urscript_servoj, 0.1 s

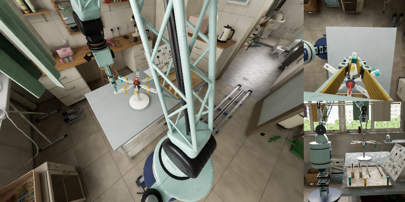R joints -4 19 122 0 39 -78, 620 41 1171, 1 0 -100, 99 -13 1, 19. Torso joints 221. Base. Camera 39 163 1643, 48 -38 -79, -62 -78 0
servoj([-0.0723, 0.3401, 2.1222, -0.0065, 0.6733, -1.3662])
rq_move(228)
set_torso([0.221])
set_base([0.000, 0.000, 0.0000])

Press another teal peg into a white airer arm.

servoj([-0.0725, 0.3457, 2.1250, -0.0069, 0.6652, -1.3658])
rq_move(255)
set_base([0.000, 0.000, 0.0002])
